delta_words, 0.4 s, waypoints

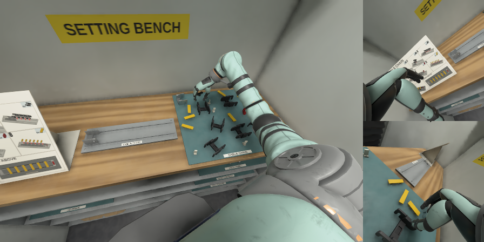R 111 452 501, 0 100 0, -99 0 -12, 18, tips 12 18 105, 13 62 106, 5 36 68. L -435 276 6, 0 100 -1, 49 -1 -87, 81, tips 13 10 103, 18 -89 104, 3 -90 105. Base. Head -29 47. Camera 541, 3 78 62, 100 -4 0

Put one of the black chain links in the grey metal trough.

R right 0 open 63t500471498i505527498m498551538 L right 0 tipaway 0
